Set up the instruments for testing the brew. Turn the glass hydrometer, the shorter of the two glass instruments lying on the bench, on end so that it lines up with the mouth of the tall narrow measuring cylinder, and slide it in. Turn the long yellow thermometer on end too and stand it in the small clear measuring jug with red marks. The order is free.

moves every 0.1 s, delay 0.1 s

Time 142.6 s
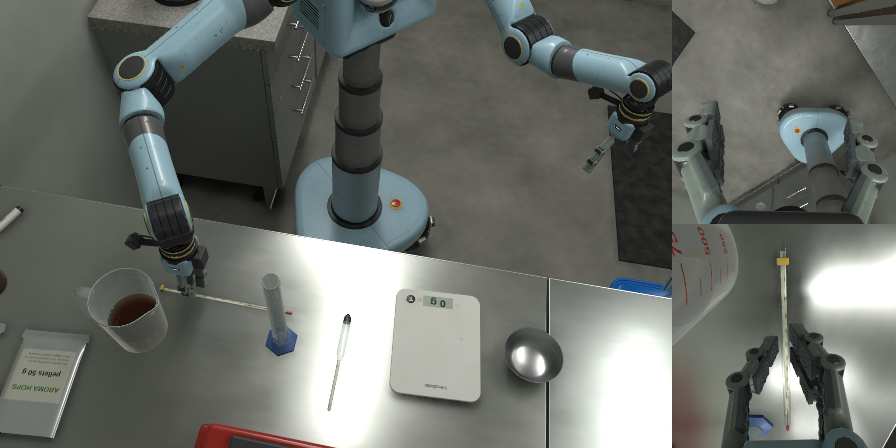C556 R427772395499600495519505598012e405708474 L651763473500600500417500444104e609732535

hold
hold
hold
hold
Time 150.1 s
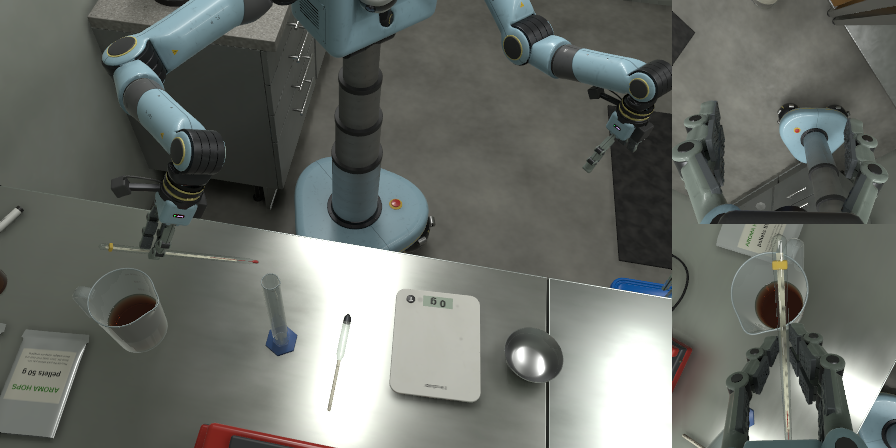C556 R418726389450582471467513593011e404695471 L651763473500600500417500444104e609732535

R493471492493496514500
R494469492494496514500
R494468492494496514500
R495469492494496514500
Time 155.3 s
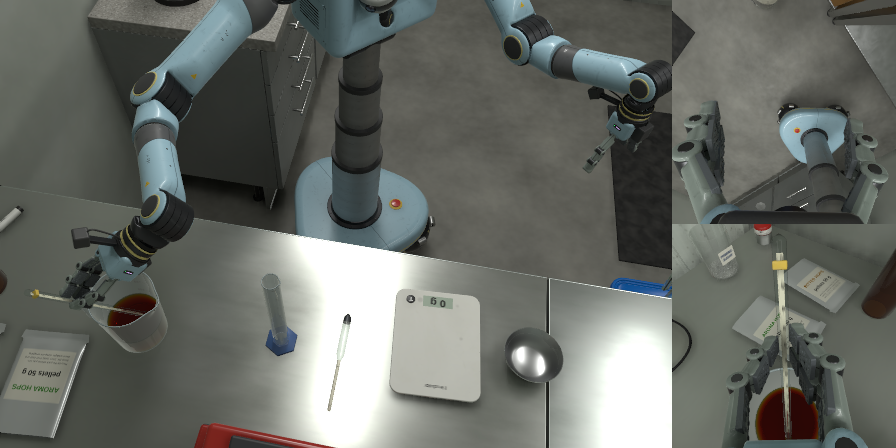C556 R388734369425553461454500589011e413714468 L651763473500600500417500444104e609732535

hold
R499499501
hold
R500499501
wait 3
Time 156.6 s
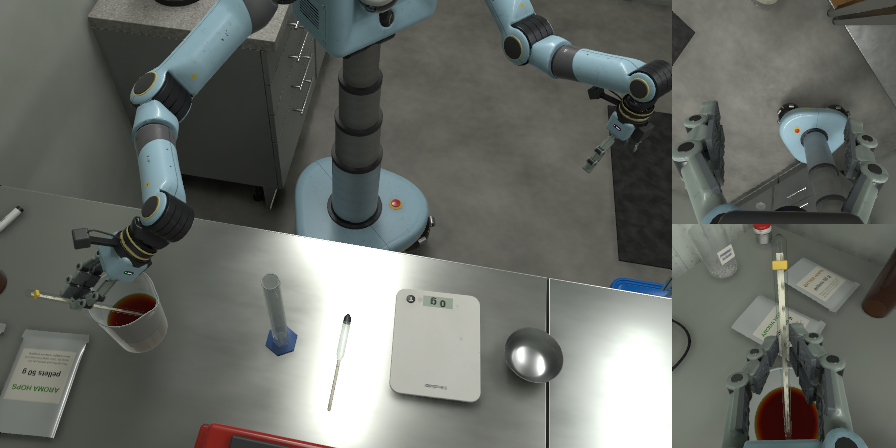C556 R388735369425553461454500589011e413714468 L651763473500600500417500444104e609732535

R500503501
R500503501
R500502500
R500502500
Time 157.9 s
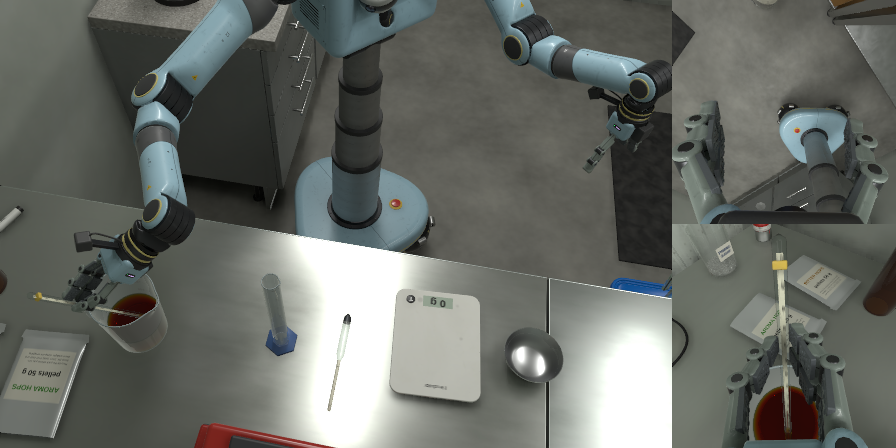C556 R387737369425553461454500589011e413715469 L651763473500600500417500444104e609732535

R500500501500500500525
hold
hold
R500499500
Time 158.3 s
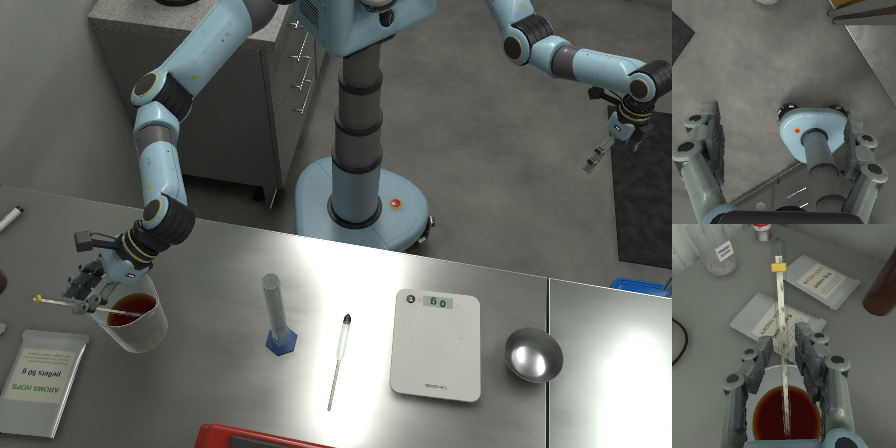C556 R387737369425553461454500589036e413715469 L651763473500600500417500444104e609732535

hold
hold
hold
hold
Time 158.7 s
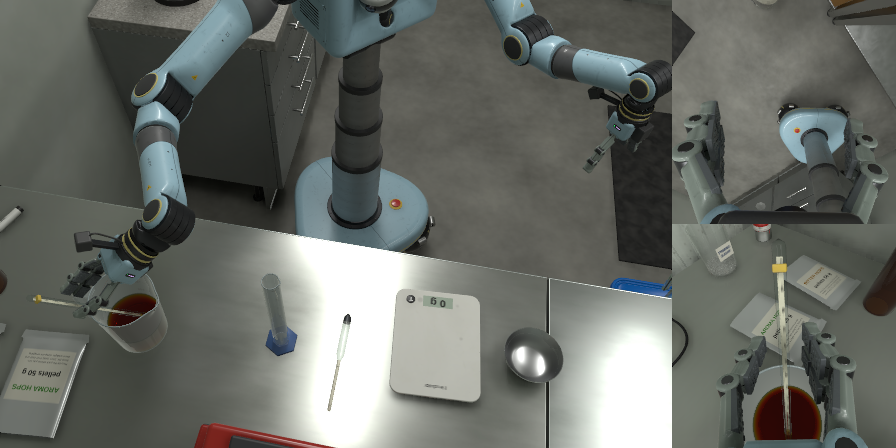C556 R387737369425553461454500589036e413715469 L651763473500600500417500444104e609732535

R501499501
R503497502
R506495504
R510492506
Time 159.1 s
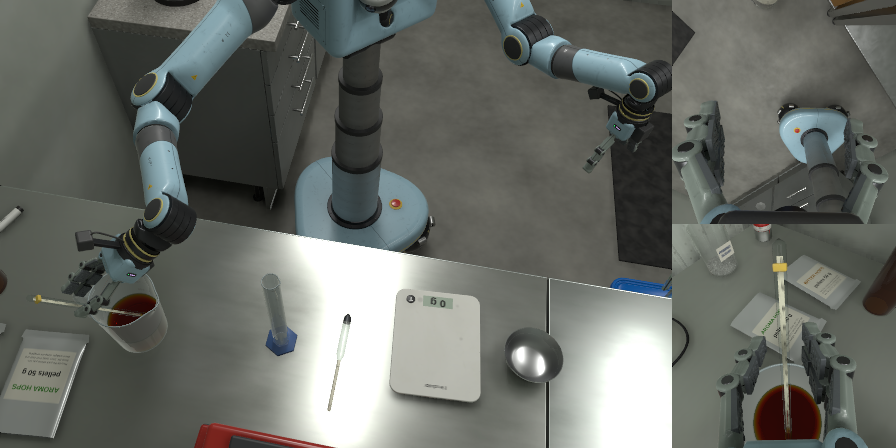C556 R389736370425553461454500589036e412714469 L651763473500600500417500444104e609732535

R513490507
R515489508
R514490508
R512491507
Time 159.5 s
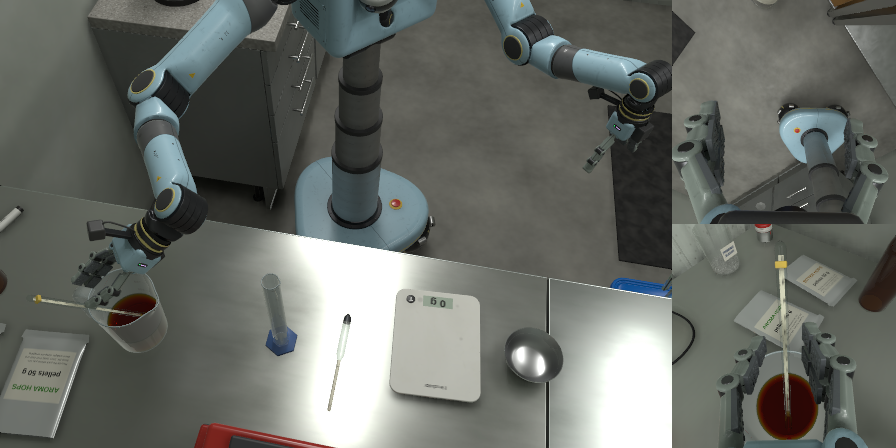C556 R395732373425553461454500589036e411713470 L651763473500600500417500444104e609732535

R509493505
R505496503
hold
hold
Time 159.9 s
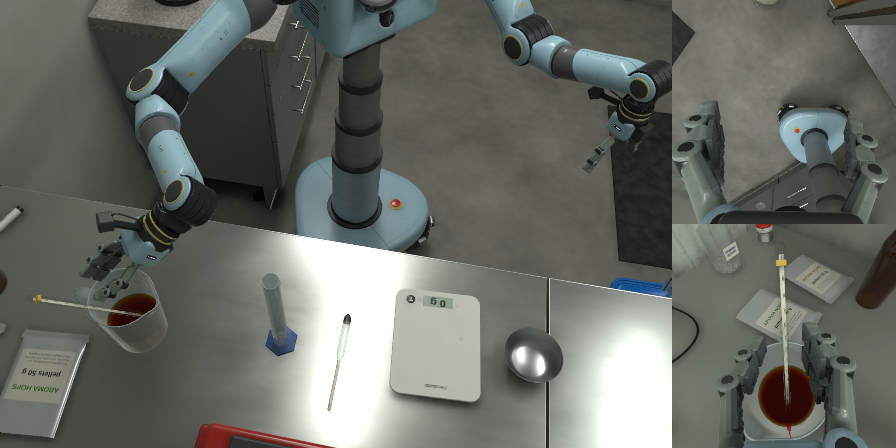C556 R397730374425553461454500589036e411713469 L651763473500600500417500444104e609732535

hold
R505499504
R511499508500499500500
R519499513500497500500
R524500517500495499500
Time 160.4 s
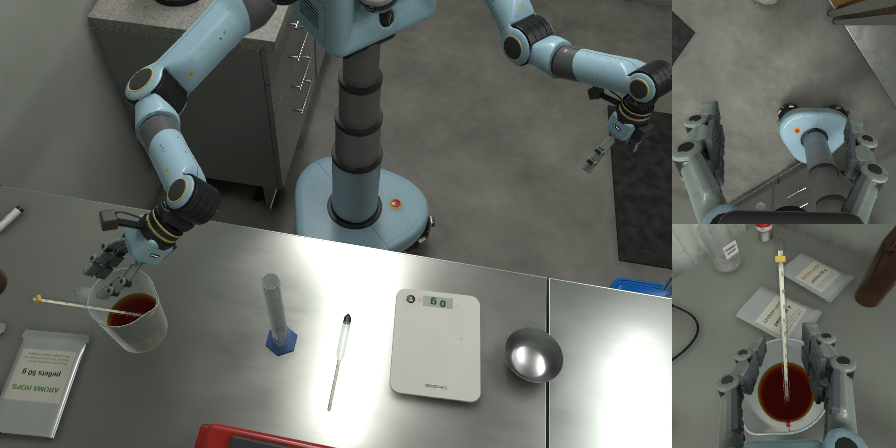C556 R400730376425553460453500588036e409711471 L651763473500600500417500444104e609732535

R532500520501494499500
R538501523502493498500
R542503523502492497500
R543503522502491497500
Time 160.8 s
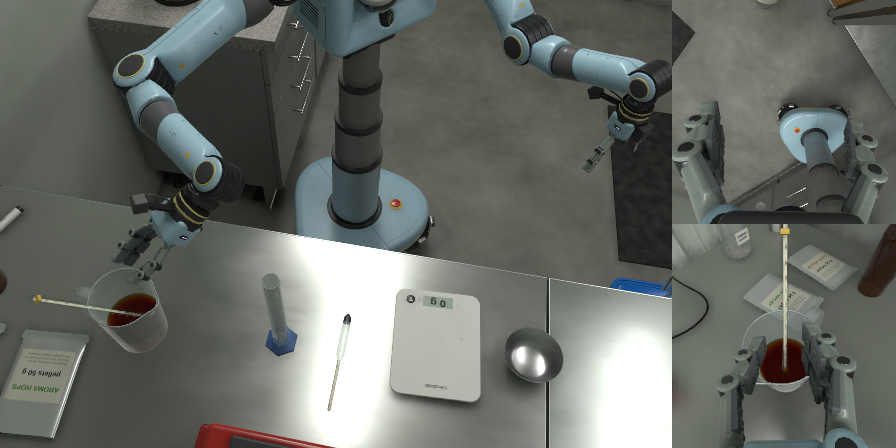C556 R414730384430554454445500583036e404704473 L651763473500600500417500444104e609732535

R544504519503491497500
R545506517503490497500
R545509514503490496500
R545511514503489496500
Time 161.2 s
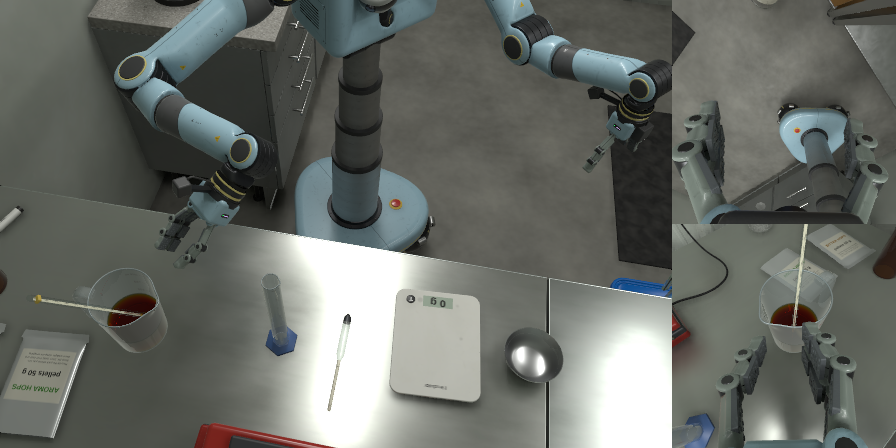C556 R431732392439558447434500575036e407713473 L651763473500600500417500444104e609732535

R545515513505489495500
R545517512505488495500
R545520509506488495500
R544521508507488495500
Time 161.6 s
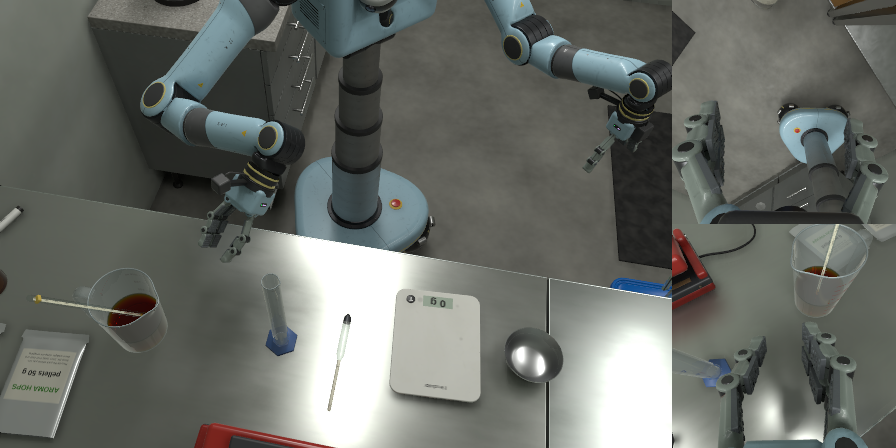C556 R450739397452566442423500564036e418731474 L651763473500600500417500444104e609732535

R544522507507488495500
R544522505507488495500
R544521501509488495500
R544519496510488494500
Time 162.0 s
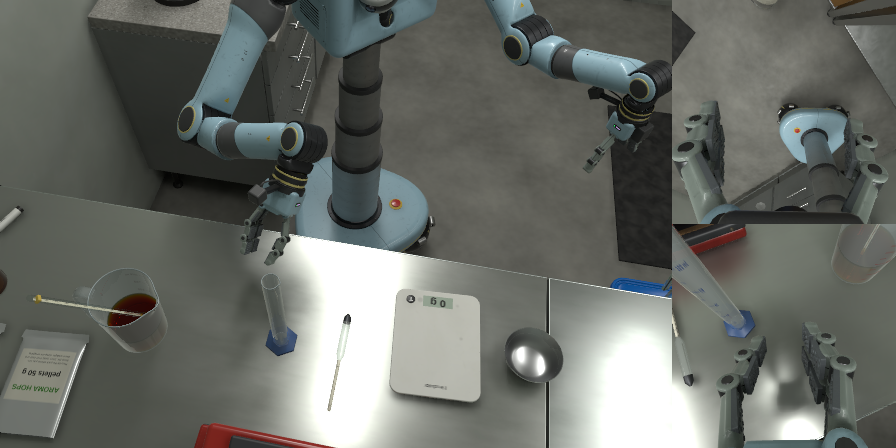C556 R468748399466575443413499550036e435745476 L651763473500600500417500444104e609732535

R544517491510488494500
R544516488510488495500
R543514484511488496500
R542513481512488496500
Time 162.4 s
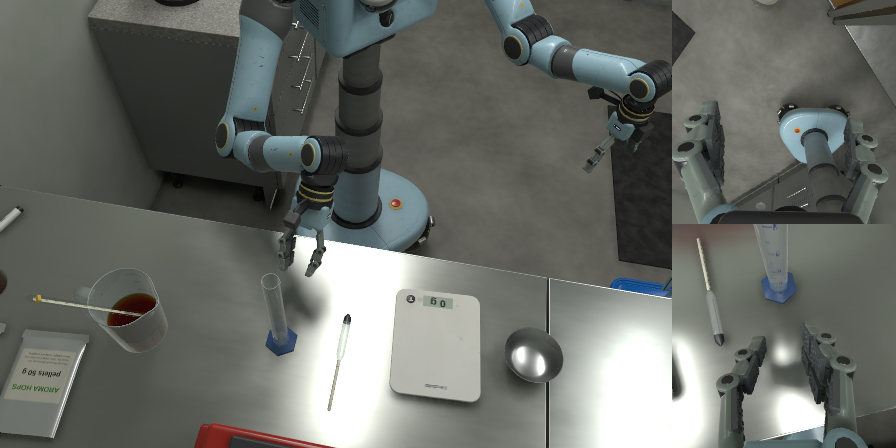C556 R485755395481585450406499535036e454750473 L651763473500600500417500444104e608732535

R537513478513489495500
R532513476514491495500
R523513474515494496500
R517513473516496496500
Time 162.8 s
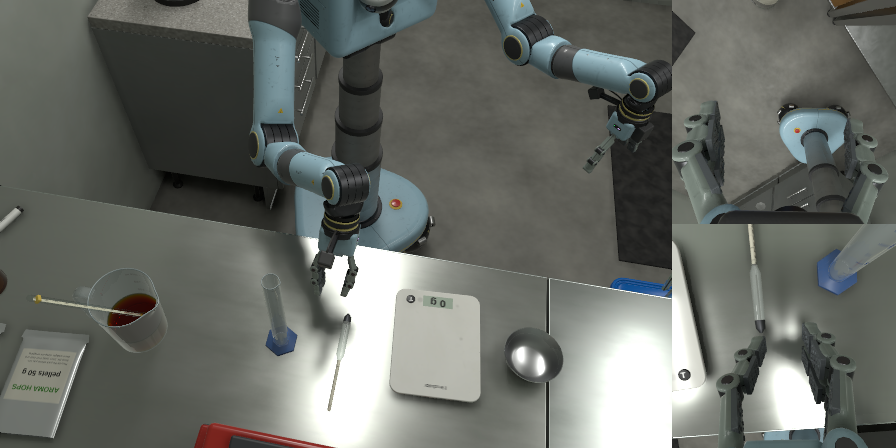C556 R500761386492594466402499521036e470743464 L651763473500600500417500444104e608732535

R509511473514498496500
R503508475512500497500
R498505480509501498500
R497503486506501499500
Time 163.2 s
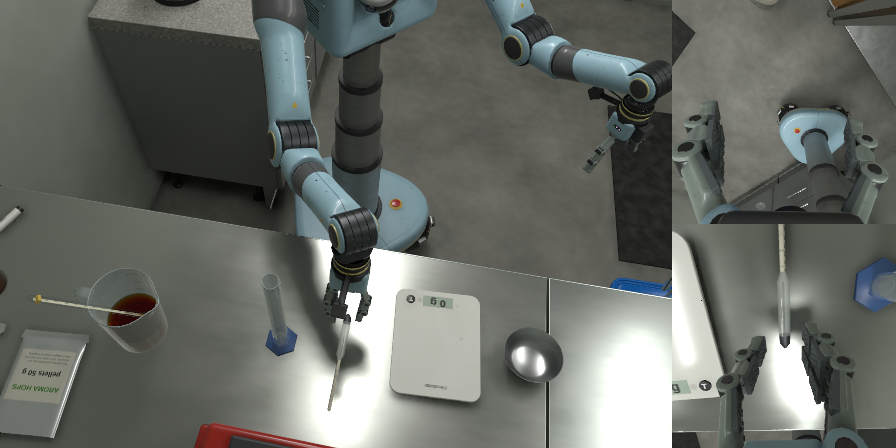C556 R504766375497599488402499518036e479729454 L651763473500600500417500444104e608732535

hold
R497500497500501500500
hold
R498499500
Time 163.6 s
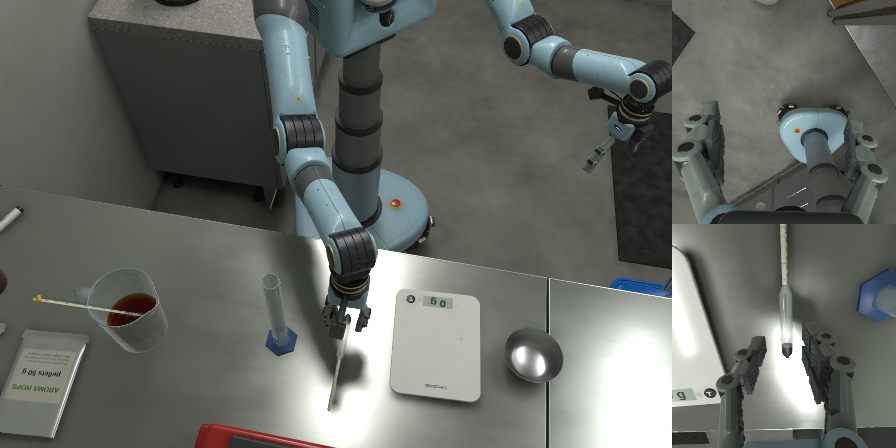C556 R504766373497599490402499519036e480726452 L651763473500600500417500444104e609732535

hold
hold
R499502500
R499504500
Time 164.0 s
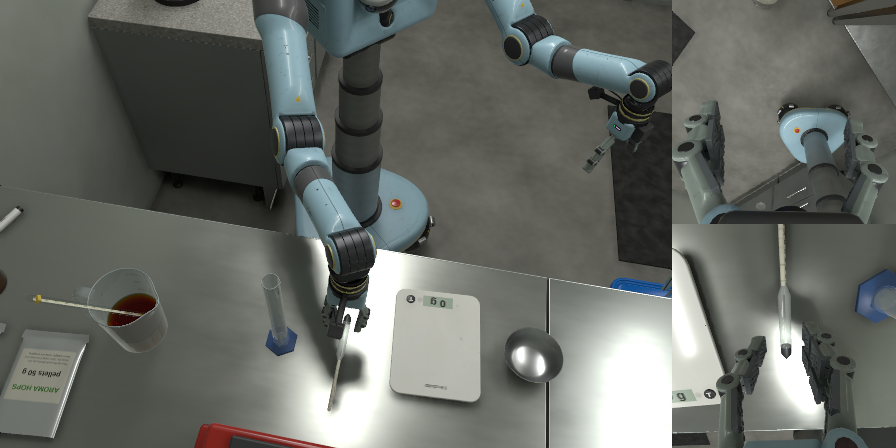C556 R504766373497599490402499519036e480726452 L651763473500600500417500444104e609732535

R499507499
R500509499
R500512498500500499500
R500514498
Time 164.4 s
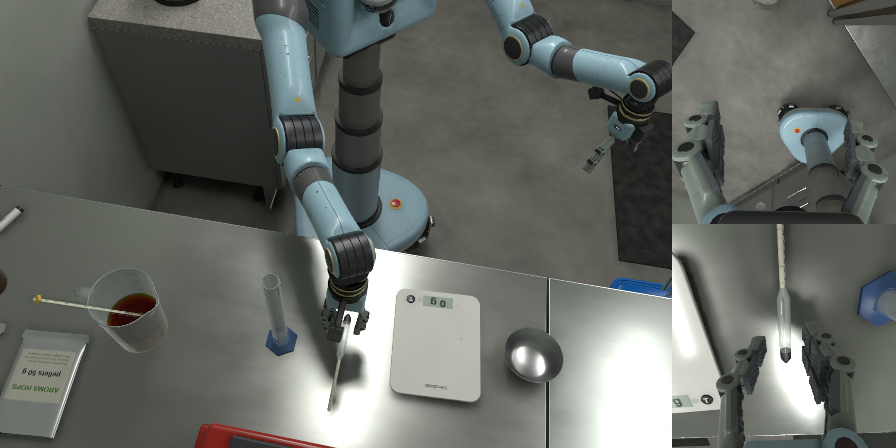C556 R504769372497599490402499519036e480726453 L651763473500600500417500444104e609732535

R499515498
R500515499
R500513499
R500510499
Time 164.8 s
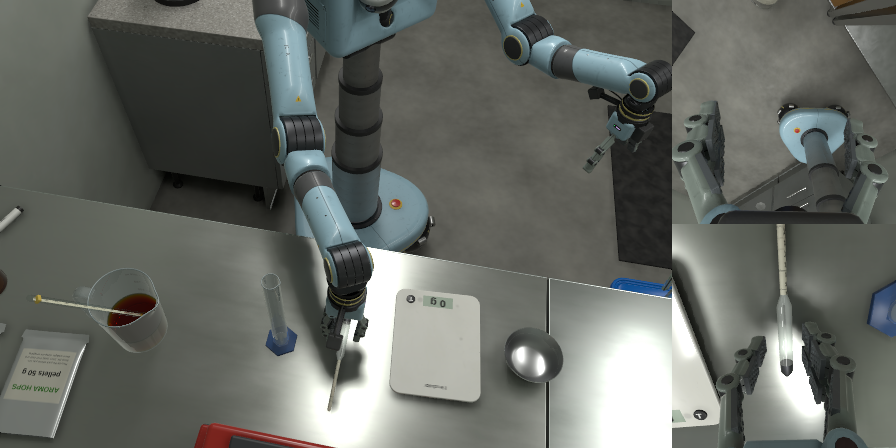C556 R503776371498599490402500519036e480726453 L651763473500600500417500444104e609732535

R500507499
R500505499
hold
hold
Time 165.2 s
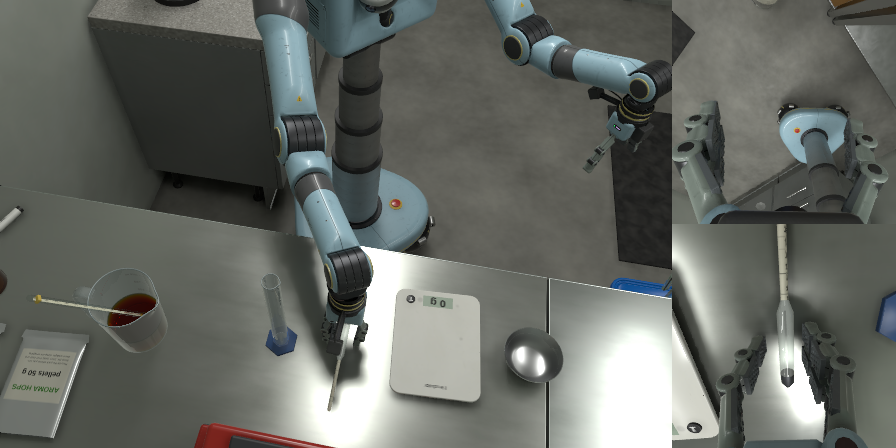C556 R503779371498599490402500519036e481726453 L651763473500600500417500444104e609732535

hold
R500500501500500500464
R499500501
hold
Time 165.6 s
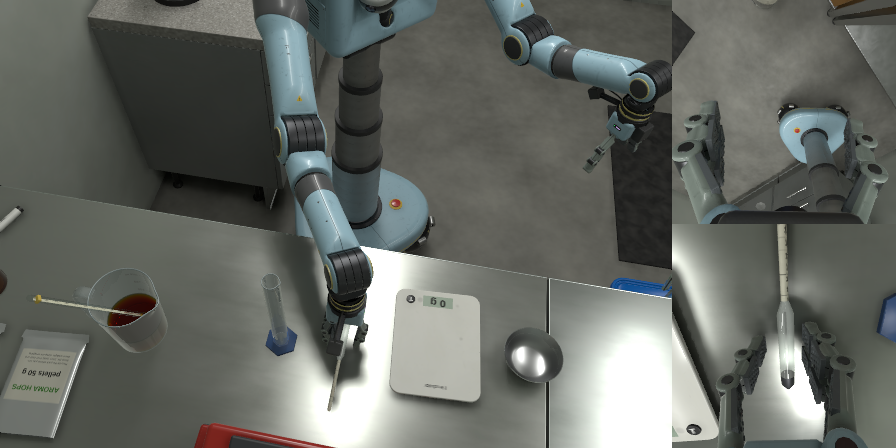C556 R503779371498599490402500519031e481726453 L651763473500600500417500444104e609732535

hold
hold
hold
hold
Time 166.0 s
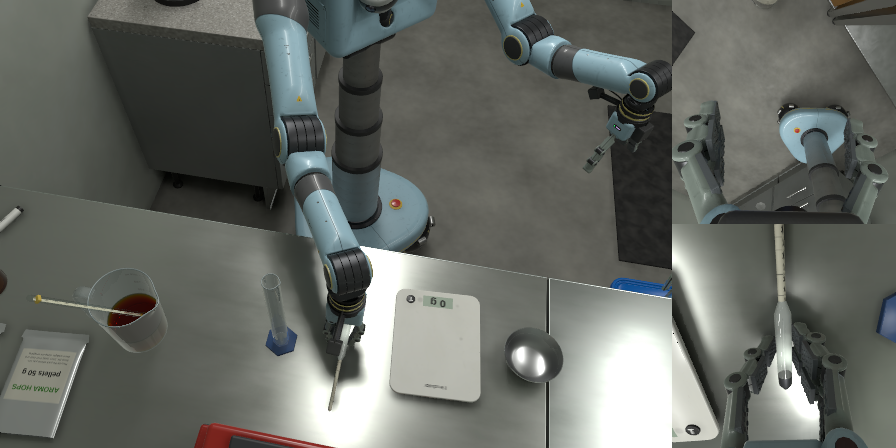C556 R503779371498599490402500519016e481726453 L651763473500600500417500444104e609732535

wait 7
R500497502
R501494505
R501493509
R502493513
R503495518
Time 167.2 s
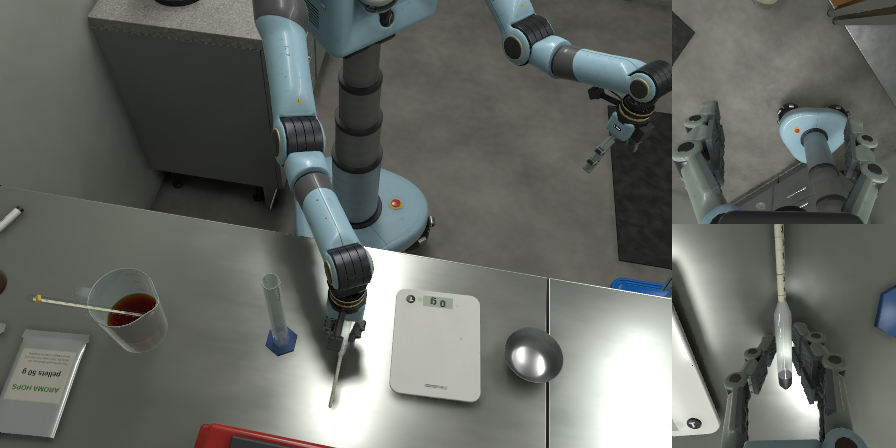C556 R504777373498599489402500519016e479730455 L651763473500600500417500444104e609732535

R504495522
R505497525
R505498525
R505500525
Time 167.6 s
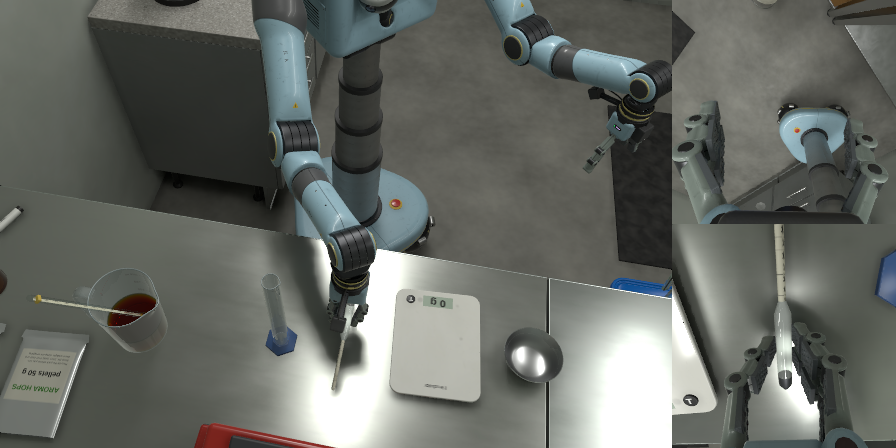C556 R506775383498599489402500519016e476738460 L651763473500600500417500444104e609732535

R505501524
R505502524
R504502524
R504503521
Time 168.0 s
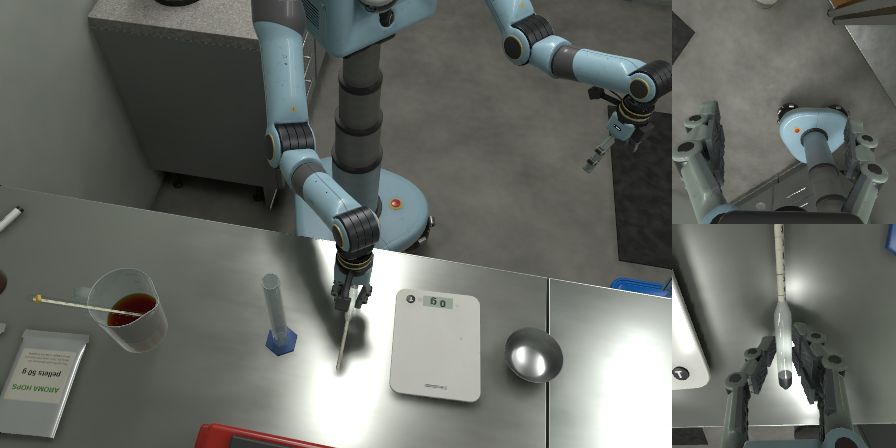C556 R507776392498599489402500519016e474745466 L651763473500600500417500444104e609732535

R503504517
R502504512
R501504508
hold
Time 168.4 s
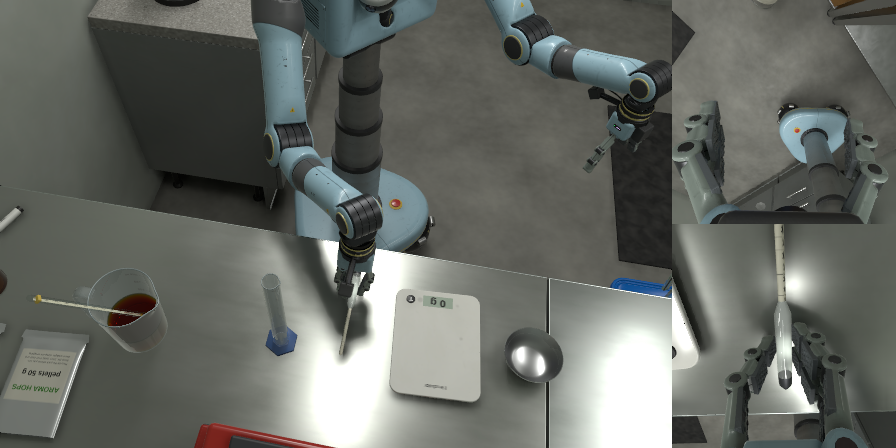C556 R508777398498599489402500519016e473748469 L651763473500600500417500444104e609732535

R500501502
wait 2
R500500500
R500501500
hold
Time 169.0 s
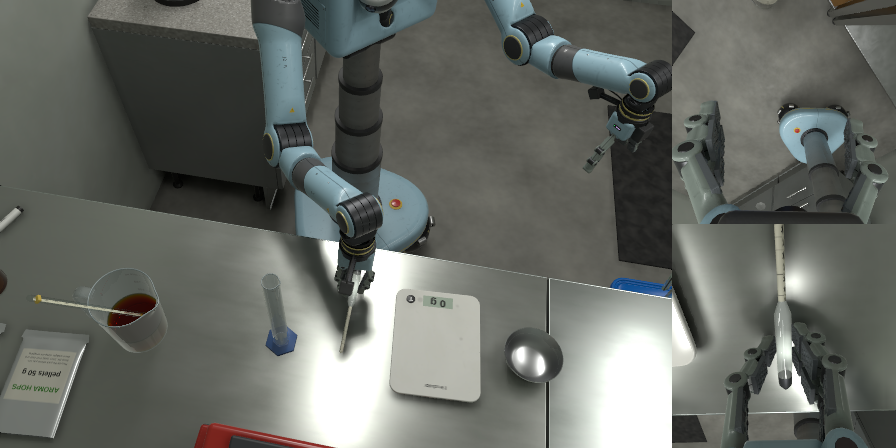C556 R508778399498599490402500519016e473748470 L651763473500600500417500444104e609732535

R500501501
R500501500
R500501500
R500501500
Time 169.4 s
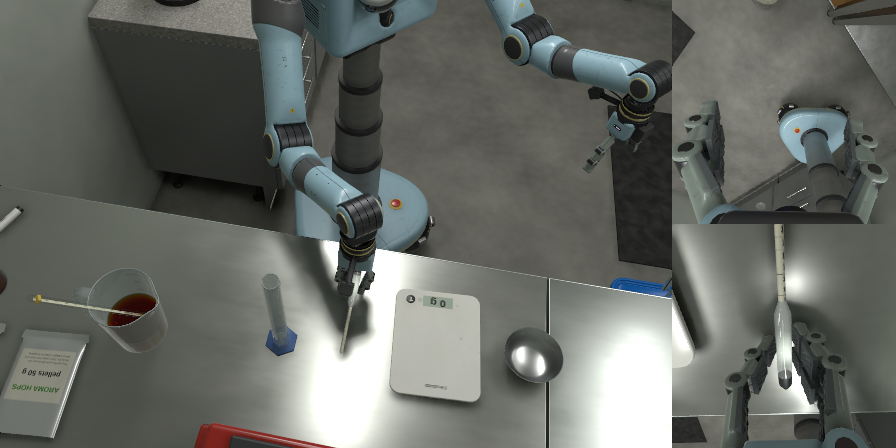C556 R508779399498599490402500519016e473748470 L651763473500600500417500444104e609732535

hold
hold
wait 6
R500499500500500500515
hold
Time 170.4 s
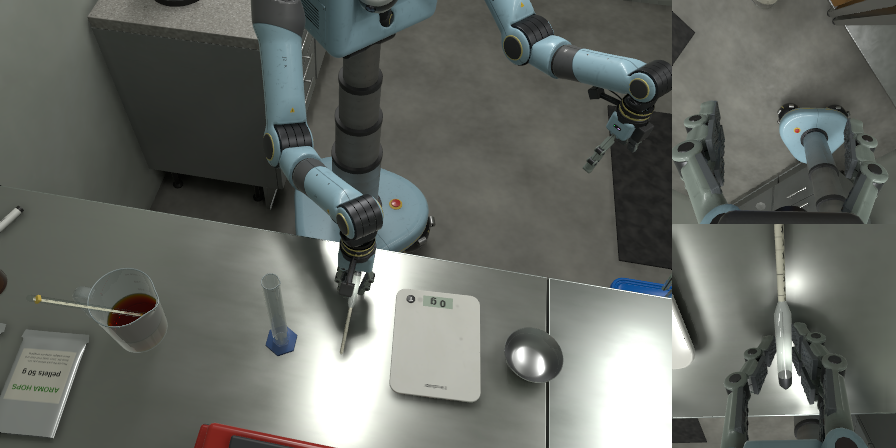C556 R509779399498599490402500519017e473748470 L651763473500600500417500444104e609732535

hold
hold
hold
hold
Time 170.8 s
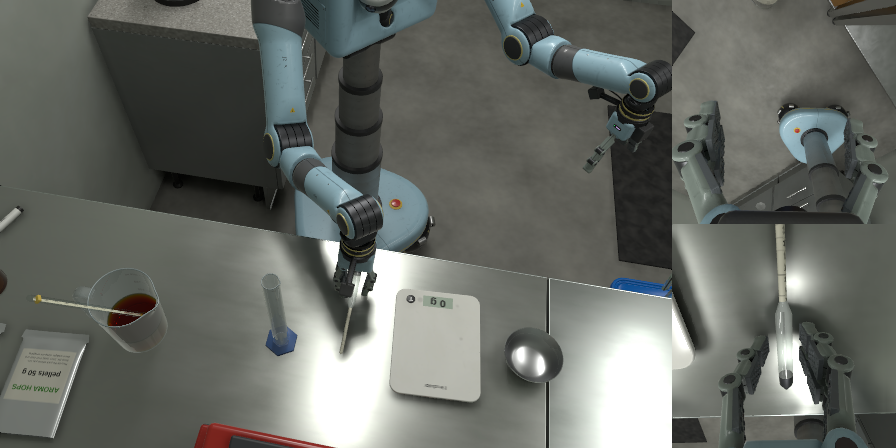C556 R509779398498599490402500519031e473748470 L651763473500600500417500444104e609732535

R499500501
hold
hold
hold
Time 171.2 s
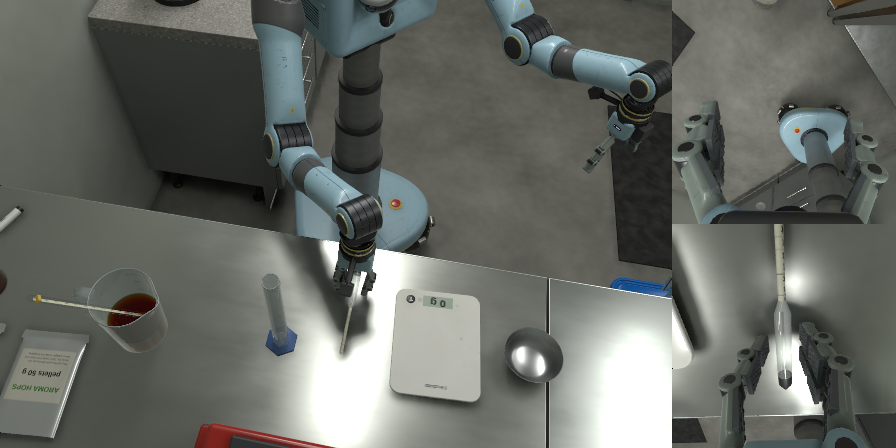C556 R508779399498599490402500519031e472749470 L651763473500600500417500444104e609732535

R500499497
R499498492
R498498487499500500500
R496498484
R495497480
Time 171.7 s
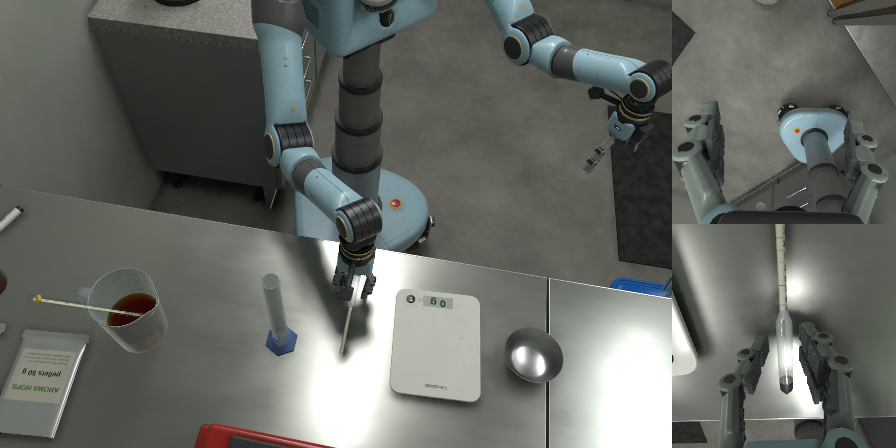C556 R508779395498599490402500519031e473746467 L651763473500600500417500444104e609732535

R495497475
R495497473
R495498473
R494498473
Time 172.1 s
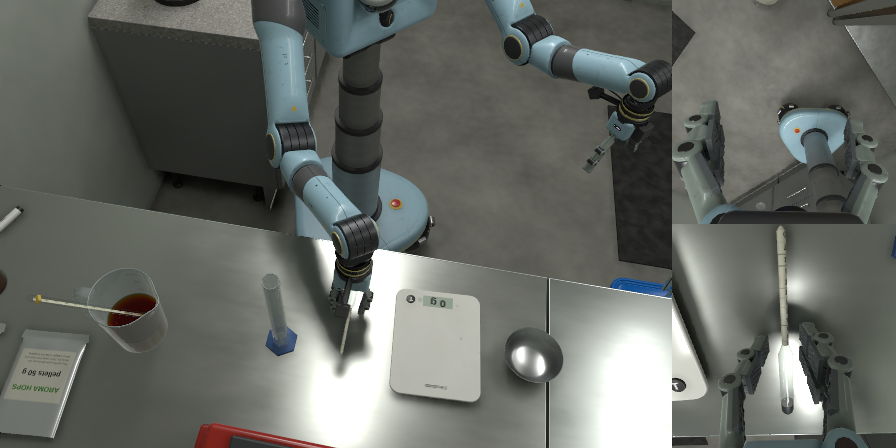C556 R506778385498599490402500519031e476739461 L651763473500600500417500444104e609732535

R495499473
R495499473
R495500474
R494500477
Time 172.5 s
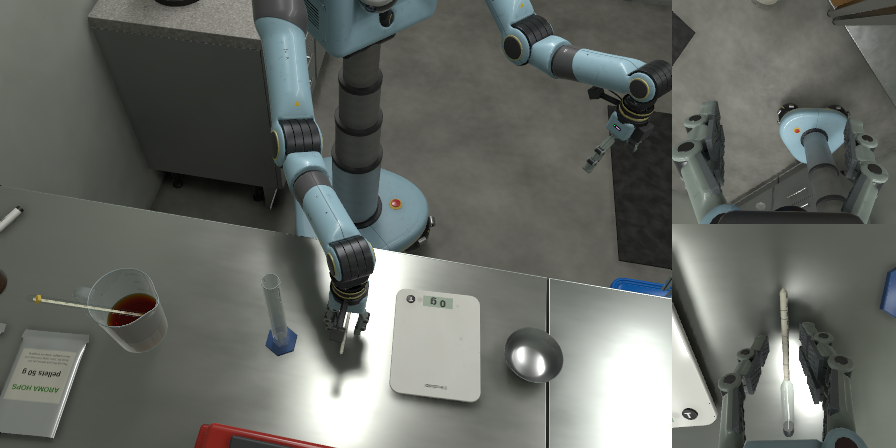C556 R504778374498599490402500519031e480728454 L651763473500600500417500444104e608732535

R495500480
R497499485
R498499489
hold
